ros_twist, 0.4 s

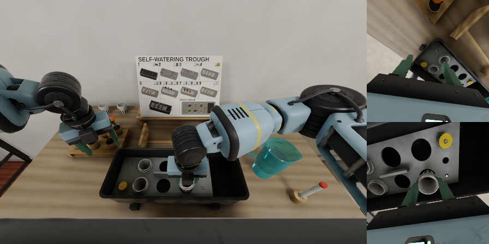R 311 -12 946, 0 0 -100, 0 -100 0, 49. L 383 264 1041, 0 0 -100, 48 -88 0, 74. Base. Head 0 46. Camera 135 0 1411, 70 0 -72, 0 -100 0

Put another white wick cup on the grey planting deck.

right_twist: {linear: {x: 0.001, y: 0.003, z: -0.058}, angular: {x: 0.00, y: 0.00, z: 0.00}}
right_gripper: {position: 0.039}
left_twist: {linear: {x: 0.000, y: 0.000, z: 0.000}, angular: {x: 0.00, y: 0.00, z: 0.00}}
left_gripper: {position: 0.074}
cmd_vel: {linear: {x: 0.000, y: 0.000}, angular: {z: 0.000}}
head: {pan: 0.00, tilt: 0.00}
